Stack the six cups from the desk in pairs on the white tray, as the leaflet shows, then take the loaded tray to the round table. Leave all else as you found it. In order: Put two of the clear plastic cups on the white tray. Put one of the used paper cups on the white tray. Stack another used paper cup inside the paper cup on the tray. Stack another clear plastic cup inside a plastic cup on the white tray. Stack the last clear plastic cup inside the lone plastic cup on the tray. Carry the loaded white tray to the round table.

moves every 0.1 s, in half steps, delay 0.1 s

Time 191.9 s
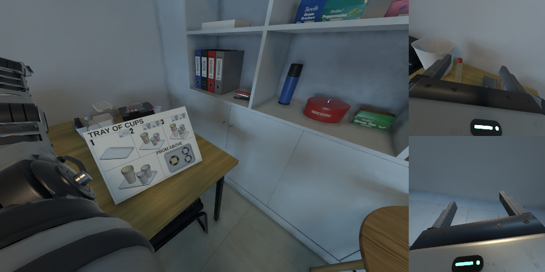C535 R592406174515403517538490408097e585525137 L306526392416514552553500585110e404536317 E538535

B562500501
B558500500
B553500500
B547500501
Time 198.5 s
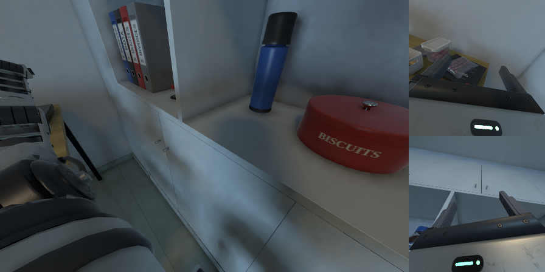C535 R592408174515403517538490408097e583528134 L306527392416514552553500585110e402539314 E538535

R500536500e500536500 L500536500e500536500
R500538500e500538500 L500536500e500538500
R500534500e500534500 L500534500e500536500
R500526500e498526500 L500528500e498528500
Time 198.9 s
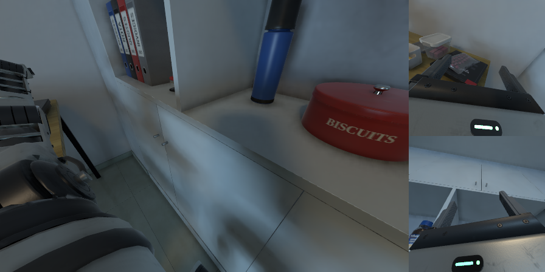C535 R592408174515403517538490408097e583527134 L306527392416514552553500585110e402538314 E538535

R500516500e498516500 L500516500e498516498
hold
hold
R500502500
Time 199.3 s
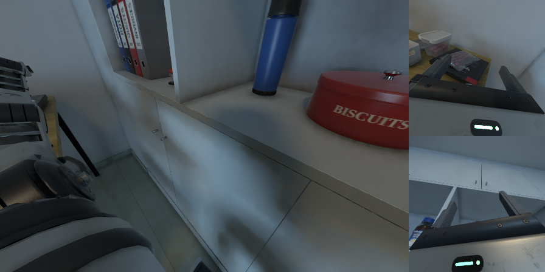C535 R592406174515403517538490408097e583525134 L306526392416514552553500585110e401536314 E538535

hold
hold
L500508500500500500497
L498516500500500500496
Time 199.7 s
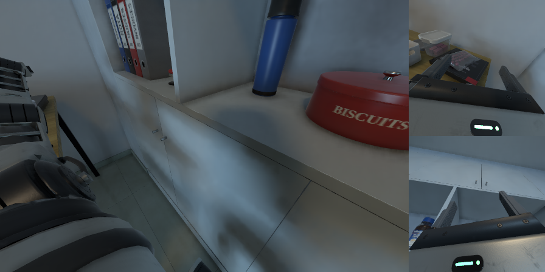C535 R592407174515403517538490408097e583525134 L306526392416514552553500585108e401537314 E538535

L498524500
L500530500
L498538500500502500500
L496544500500502500497
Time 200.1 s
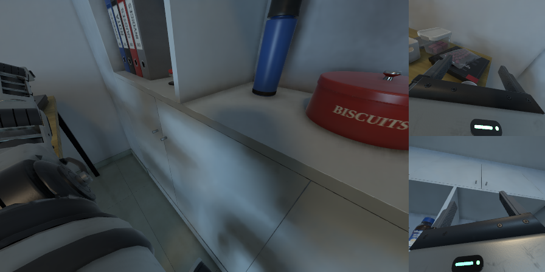C535 R592407174515403517538490408097e583525134 L306532392416514552553500585106e402541314 E538535

L496546500500502502509
L498548500
L496550500500500500497
L496548500
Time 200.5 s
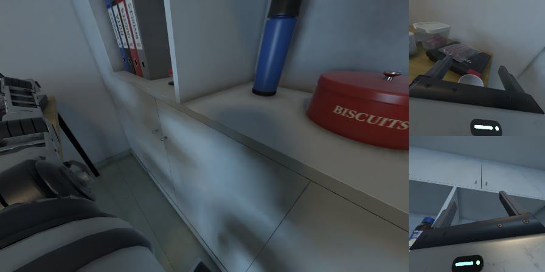C535 R592407174515403517538490408097e583525134 L305542392417513553554500584104e403546314 E538535

L498546502500502500500
L498546502500502500497
L498540500
L498534500
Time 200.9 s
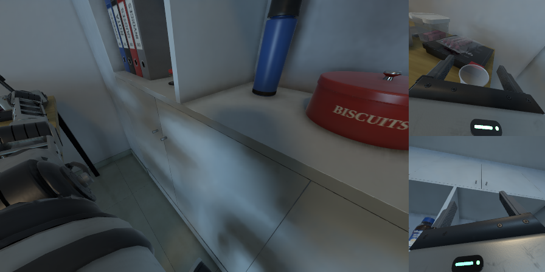C535 R592407174515403517538490408097e583525134 L304552392417513554555500584099e403548314 E538535

L498526500
L498516502500502500500
L500510502
hold
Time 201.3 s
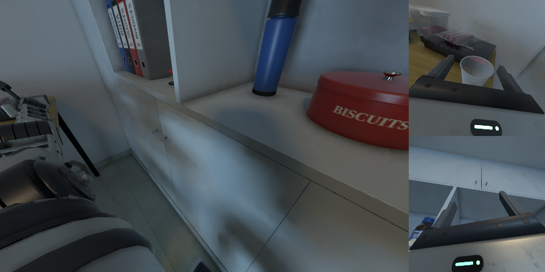C535 R592407174515403517538490408097e583525134 L304557393417513555555500583099e403546314 E538535

hold
hold
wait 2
L500498500500500500497
L500500500500500500496
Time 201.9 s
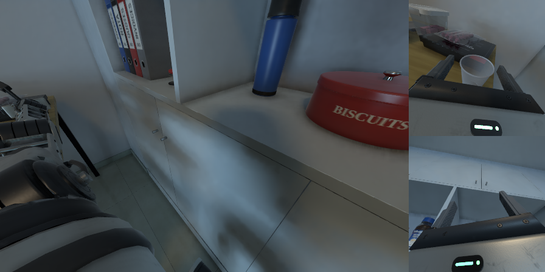C535 R592407174515403517538490408097e583525134 L304558393417513555555500583098e403546314 E538535

hold
L500500500500500500497
hold
L500500500500500500497
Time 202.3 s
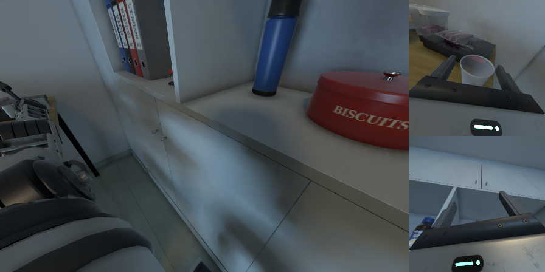C535 R592407174515403517538490408097e583525134 L304557393417513555555500583092e403546314 E538535

hold
L500500500500500500497
hold
L500500500500500500497
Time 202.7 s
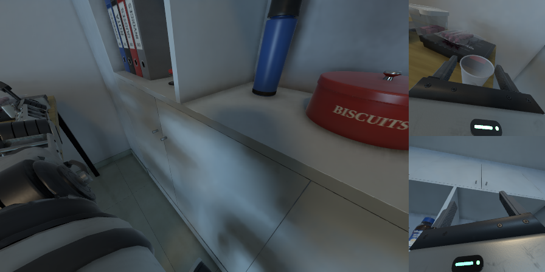C535 R592407174515403517538490408097e583525134 L304557393417513555555500583086e403546314 E538535

hold
L500500500500500500497
hold
L500500500500500500497
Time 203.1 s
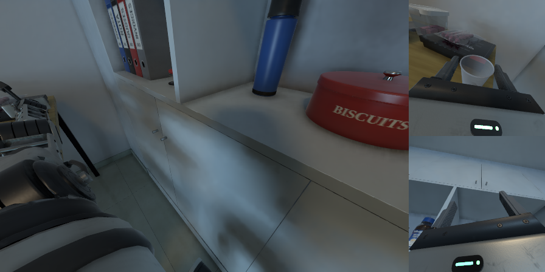C535 R592407174515403517538490408097e583525134 L304557393417513555555500583080e403546314 E538535

hold
L500500500500500500497
hold
L500500500500500500497
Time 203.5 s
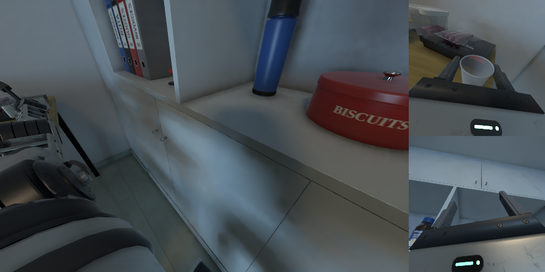C535 R592407174515403517538490408097e583525134 L304557393417513555555500583074e403546314 E538535

hold
L500500500500500500497
hold
L500500500500500500497
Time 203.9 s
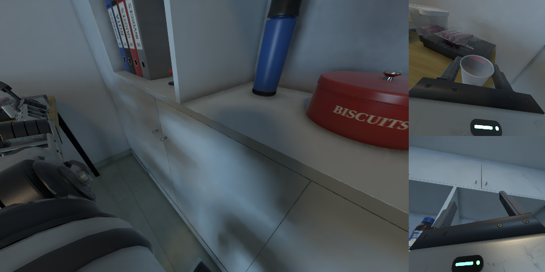C535 R592407174515403517538490408097e583525134 L304557393417513555555500583068e403546314 E538535

hold
hold
hold
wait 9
L500494500
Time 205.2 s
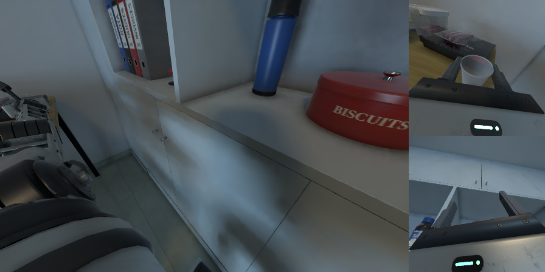C535 R592407174515403517538490408097e583525134 L304557393417513555555500583065e403546314 E538535

L498484500
L498476500
L500470498
L500464498
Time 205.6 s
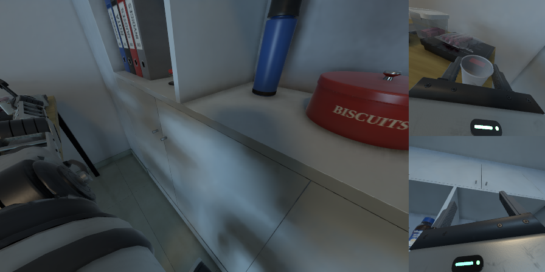C535 R592407174515403517538490408097e583525134 L304552393417513555555500583065e403546314 E538535

L500458498
L500450498
L502452500
L502452498
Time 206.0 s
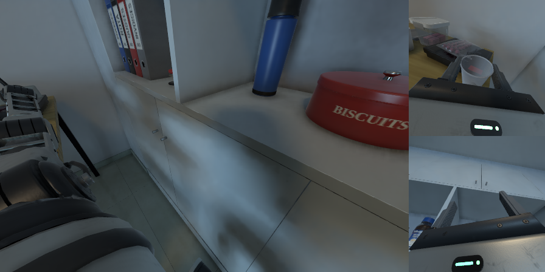C535 R592407174515403517538490408097e583525134 L304543392418513555555500583065e402544314 E538535

L500452498
L500454498
L500454500
L500460502
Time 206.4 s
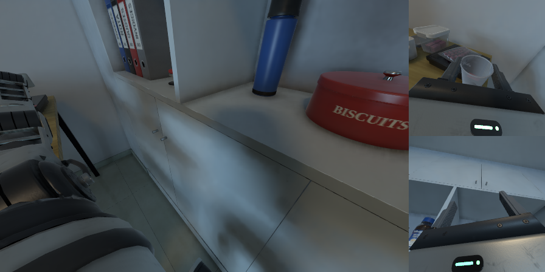C535 R592407174515403517538490408097e583525134 L304532392417513555555500583065e401538314 E538535

L500466500
L502476498
L502482500
L500490500
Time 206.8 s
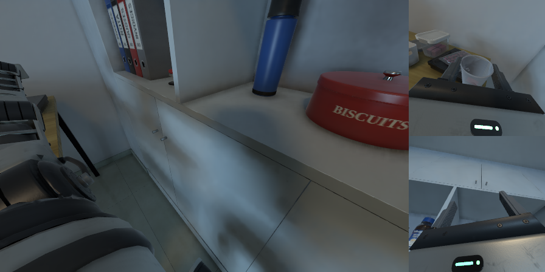C535 R592407174515403517538490408097e583525134 L305526392418513555555500583065e401534314 E538535

L500496500
hold
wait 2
R500494500 L500496500
R500486500e500486500 L500486500e502488502
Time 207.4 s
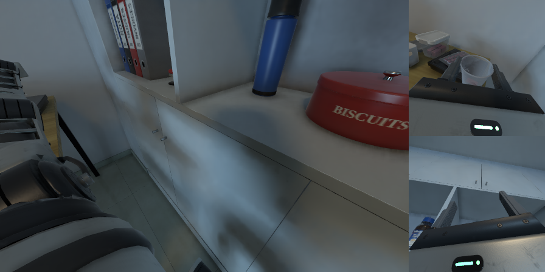C535 R592407174515403517538490408097e583525134 L305526392417513555555500583065e401533314 E538535

R500476500e500476500 L500474500e502476502
R500468500e500468500 L500466500e500466500
R500460500e500460500 L500462500e500460500
R498450500e500452500 L500452500e500450500
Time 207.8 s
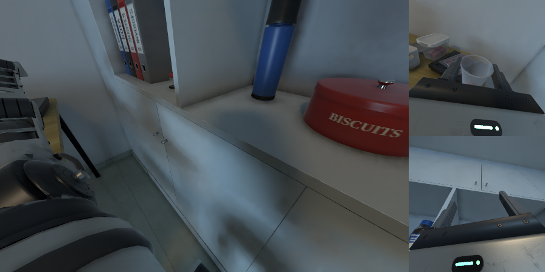C535 R592406174515403517538490408097e583523134 L305525392417513555555500583065e401532314 E538535

R500448500e498448500 L500448500e500444498
R500454500e498454500 L500452500e500450498
R500462500e500462500 L500462500e500462500
R500464500e502464500 L500464500e500464500
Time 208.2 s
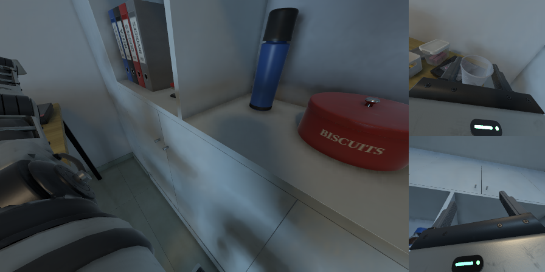C535 R592404174515403517538490408097e582522134 L305523392417513555555500583065e401530314 E538535

R500460500e502462500 L500462500e500460500
R500462500e500462500 L500462500e500460500
R500464500e500464500 L500464500e500462500
R500468500e500468500 L500466500e500468500
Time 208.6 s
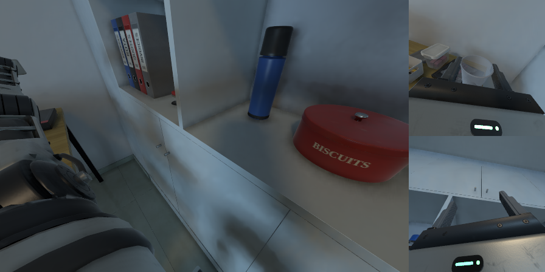C535 R592404174515403517538490408097e583522134 L305523392417513555555500583065e401530314 E538535

R500468500e500466500 L500466500e500468500
R500464500e500464500 L500466500e500466500
R502464500e500464500 L500464500e500464500
R500466500e500466500 L500464500e500464500
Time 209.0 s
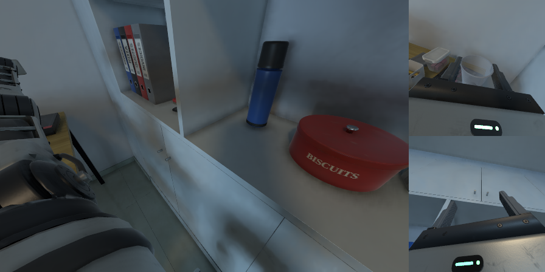C535 R592404174515403517538490408097e583522134 L305524392417513555555500583065e401530314 E538535

R500466500e500466500 L500464500e500464500
R500466500e502466500 L500466500e500466500
R500460500e500460500 L500462500e500460500
R500462500e500462500 L500464500e500462500
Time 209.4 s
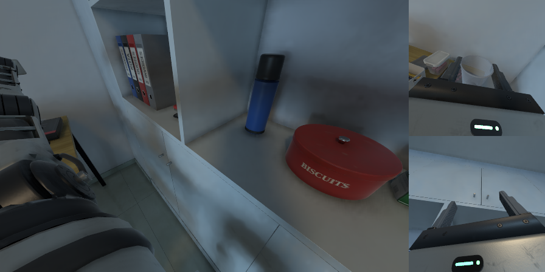C535 R592405174515403517538490408097e583522134 L305524392417513555555500583065e401530313 E538535

R500466500e500466500 L500466500e500466500
R500468500e500468500 L500468500e500468500
R500468500e500468500 L500466500e500468500
R500466500e500466500 L500466500e500466500
